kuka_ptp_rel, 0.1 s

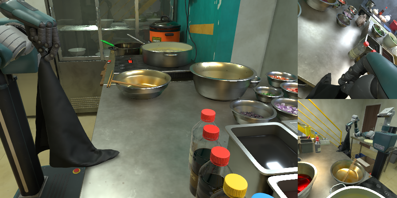R joints 136 108 -77 124 100 -108 18, 274 -410 1122, 1 1 -100, 100 0 1, 0, tips 15 43 124, 25 50 126, 6 49 125, -10 43 56, -22 41 51. Torso joints 614. Camera 474 -988 1253, 10 90 -43, 99 -12 0

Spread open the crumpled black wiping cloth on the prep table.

PTP_REL {A1 -3.97, A2 4.68, A3 0.77, A4 2.04, A5 -0.02, A6 3.61, A7 -2.74}
